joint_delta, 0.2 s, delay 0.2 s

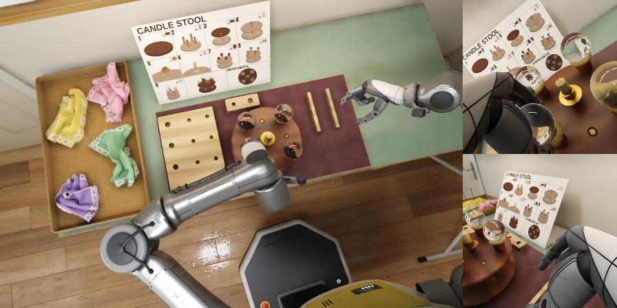R joints 48 76 -50 99 -67 43 -169, 589 -220 202, -20 54 -82, 94 34 0, 35, tips 13 16 134, 17 86 136, 7 47 80, -11 43 71. L joints 74 53 -62 122 -127 90 -98, 545 100 178, 2 0 -100, -100 0 -2, 34, tips 14 -23 133, 26 -73 135, 7 -74 135, -11 -47 60. Torso joints 687. Base. Camera 423 217 1087, 17 -6 -98, -30 -95 0

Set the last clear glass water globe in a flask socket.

Rt500500500i500500500m500500500r500500500 L497500498501496498501503t500502500i500498500m500498500r500501500 B500500500
